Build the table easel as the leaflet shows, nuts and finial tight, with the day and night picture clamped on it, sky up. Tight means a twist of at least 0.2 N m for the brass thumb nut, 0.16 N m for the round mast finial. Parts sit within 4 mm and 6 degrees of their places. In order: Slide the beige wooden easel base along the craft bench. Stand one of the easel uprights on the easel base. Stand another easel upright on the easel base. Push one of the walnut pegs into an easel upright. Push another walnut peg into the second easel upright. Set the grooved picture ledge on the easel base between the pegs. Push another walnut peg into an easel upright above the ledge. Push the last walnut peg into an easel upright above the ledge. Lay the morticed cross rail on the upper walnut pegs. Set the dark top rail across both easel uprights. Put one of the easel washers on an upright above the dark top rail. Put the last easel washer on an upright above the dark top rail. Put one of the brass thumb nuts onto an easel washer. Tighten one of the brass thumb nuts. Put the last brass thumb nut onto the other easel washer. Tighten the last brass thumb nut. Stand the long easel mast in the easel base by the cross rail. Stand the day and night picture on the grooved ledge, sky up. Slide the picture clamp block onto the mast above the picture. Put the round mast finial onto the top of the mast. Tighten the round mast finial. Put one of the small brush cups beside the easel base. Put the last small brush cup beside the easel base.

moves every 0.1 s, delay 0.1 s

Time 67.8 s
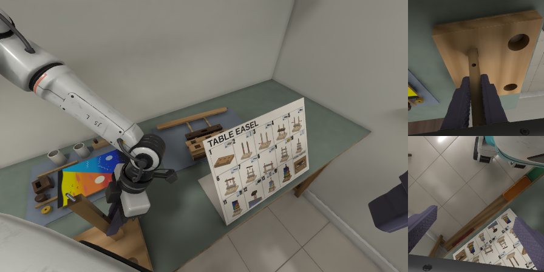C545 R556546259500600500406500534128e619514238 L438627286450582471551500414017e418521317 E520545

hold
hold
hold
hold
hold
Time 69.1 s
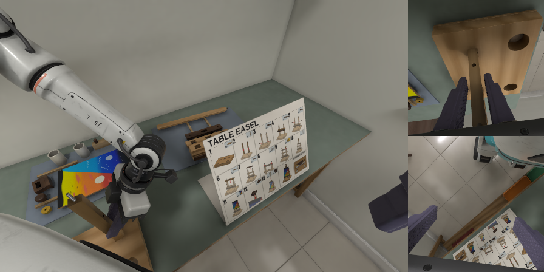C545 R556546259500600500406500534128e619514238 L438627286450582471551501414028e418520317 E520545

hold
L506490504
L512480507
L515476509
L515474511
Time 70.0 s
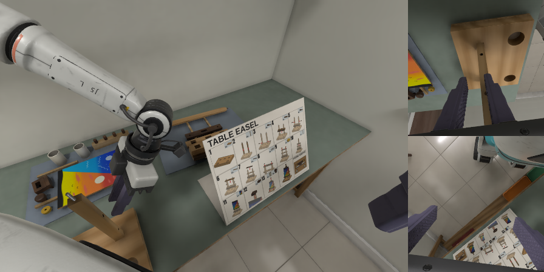C545 R556546259500600500406500534128e619514238 L443609296450583474551503414028e416509312 E520545

L468468542508498502500
L465467541509498502500
L463466538509498502500
L461466535508498503500e476494476
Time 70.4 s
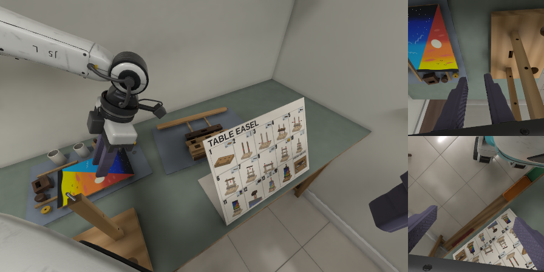C545 R556546259500600500406500534128e619514238 L431595313451585482555514417028e401506301 E520545

L458467532507498503500e485484473
L456467530507498503500e490478471
L453466526507498503500e488484470
L451467522507497502500e489486470
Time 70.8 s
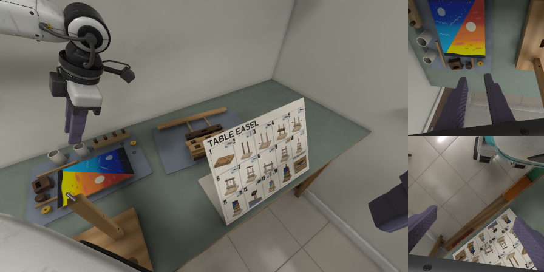C545 R556546259500600500406500534128e619514238 L413580327449586489557524421028e392501289 E520545

L448469517507497502500e490488470
L447470512506497502500e491489470
L445472507505497502500e489496472
L443474503504497502500
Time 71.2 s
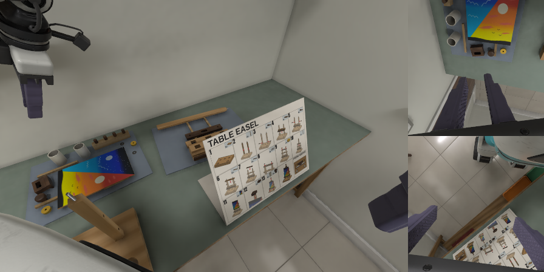C545 R556546259500600500406500534128e619514238 L391566335449586495561531427028e387496275 E520545

L441478497503497502500
L440483492503497501500
L440489487502498501500
L441494482501498500500
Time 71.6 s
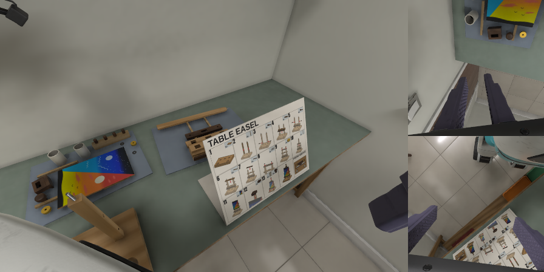C545 R556546259500600500406500534128e619514238 L366556334450586497564535432028e380499264 E520545

L443501477500498499500
L444508474499498499500
L448515471498499499500
L452522468497499498500
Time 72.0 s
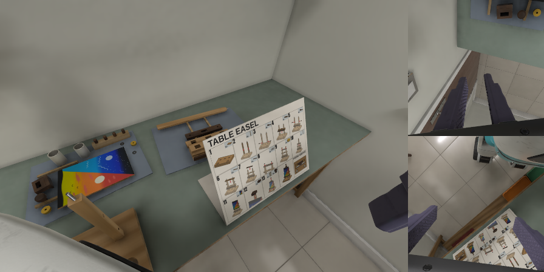C545 R556546259500600500406500534128e619514238 L342557325452588496567534434028e374504252 E520545

L456529467496500497500
L461535468496502496500
L467541468495503496500
L472545469495503496500
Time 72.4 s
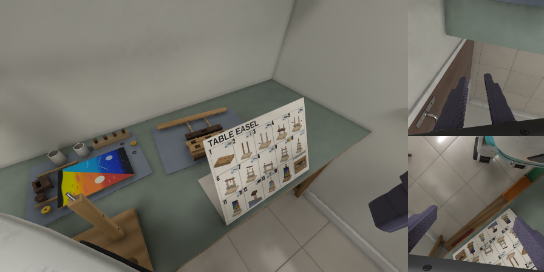C545 R556546259500600500406500534128e619514238 L323569311458590493568526431028e372509243 E520545

L478549472495504496500
L482552474494505495500
L486555477494506494500
L490556479494507495500
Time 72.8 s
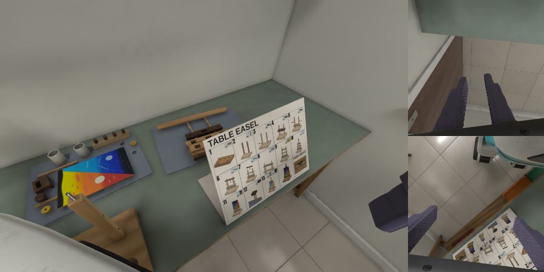C545 R556546259500600500406500534128e619514238 L313591298464592487565515426028e370514240 E520545

L492555481494507495500e493519507
L494552483495507495500e493520508
L496541488496506496500
L498527492497504498500
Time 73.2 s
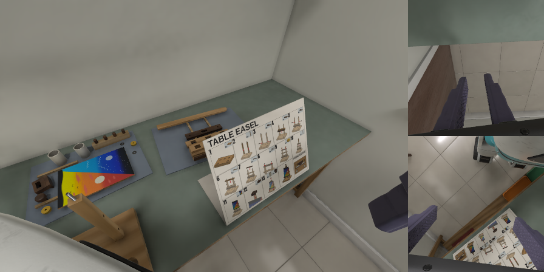C545 R556546259500600500406500534128e619514238 L309615289470594483557503418028e367522243 E520545

L499513495
hold
L500499500500500500500
hold
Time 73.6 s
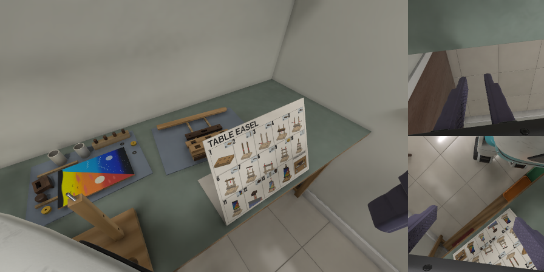C545 R556546259500600500406500534128e619514238 L308623287471594481554500416028e366525245 E520545

L500500500 B500500499
B498500491
B494500477
L501500501 B491500462
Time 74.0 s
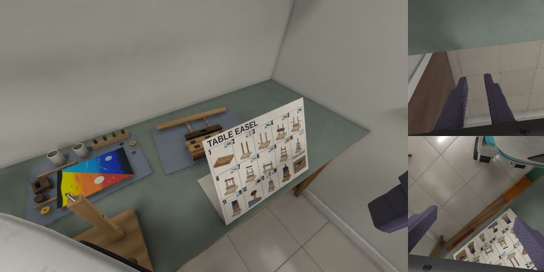C545 R556546259500600500406500534128e619514238 L308623287471594481554500416028e366525245 E520545

B488501449
R501500499 L500499501 B485501439
L500500501 B483501433
B483501432
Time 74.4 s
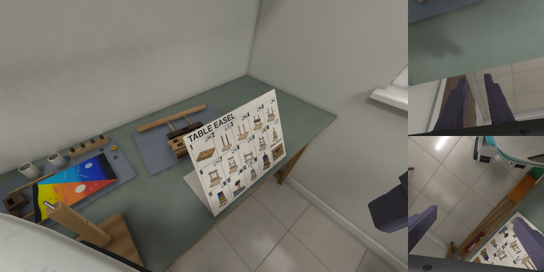C545 R556546259500600500406500534128e619514238 L308623287471594481554500416028e366525245 E520545

B485501435
B487501442
B489501452
B492500466
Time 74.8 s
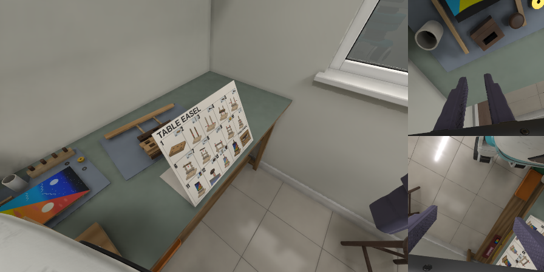C545 R556546258500600500406500534128e619514238 L308623288471594481554500416028e366525246 E520545

L499500499 B495500482
R500500501 L499500499 B503500493
R499500502 L499500499 B516500495
B532499490
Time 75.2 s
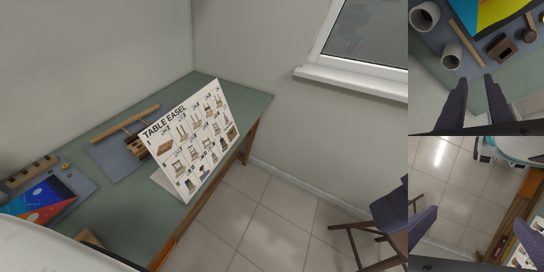C545 R556546259500600501406500534128e619514239 L308623288471594481554500416028e366525246 E520545

B545499484
B552499480
B552499480
B546499483
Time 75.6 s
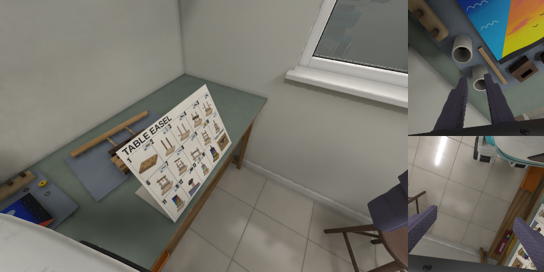C545 R556546259500600500406500534128e619514238 L308623287471594481554500416028e366525245 E520545

B534500487
B519500493
hold
hold
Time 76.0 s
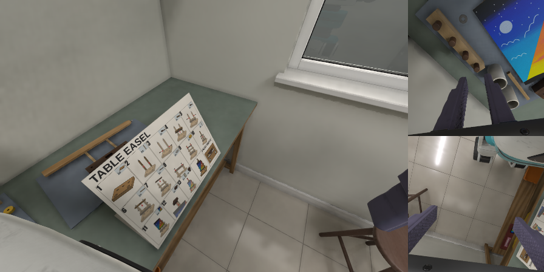C545 R556546259500600500406500534128e618514238 L308622287471594481554499416028e366525245 E520545

hold
R500500500
hold
hold
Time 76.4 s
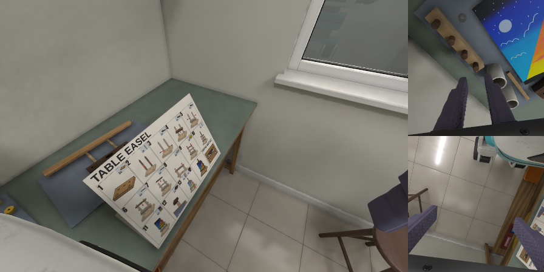C545 R556546259500600500406500534128e619514238 L308623287471594481554500416028e366525245 E520545

hold
hold
hold
E509498
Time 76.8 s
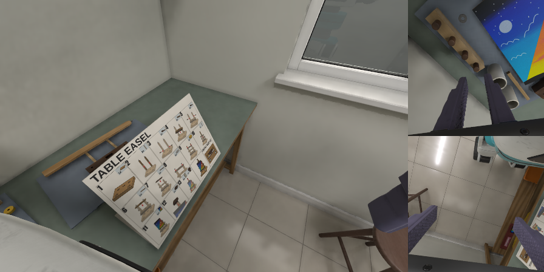C545 R556546259500600500406500534128e619514238 L308623287471594481554500416028e366525245 E520545

E532490
E564479
E590470
E598467
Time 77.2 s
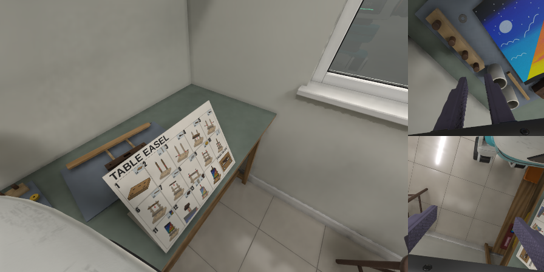C542 R559547249500600500413500549128e618515218 L320624318469594486540500408028e370526267 E529542

E585471
E554482
hold
hold
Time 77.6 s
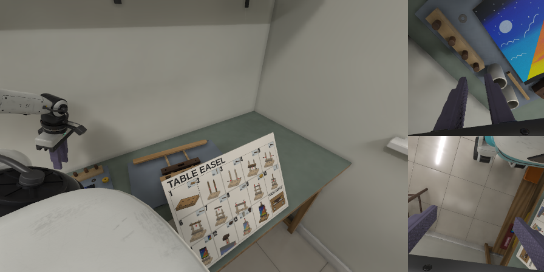C535 R562549228500600500434500575128e608517179 L360626372466594497507500400028e390528308 E549535

hold
hold
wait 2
L498509499500500500504
L496518499500501500500
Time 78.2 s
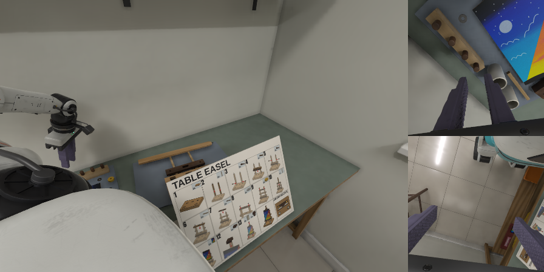C535 R562549226500600500436500576128e607517177 L362626375466594498505500400028e391528310 E550535

L495520500
L495516500
L496509500
hold
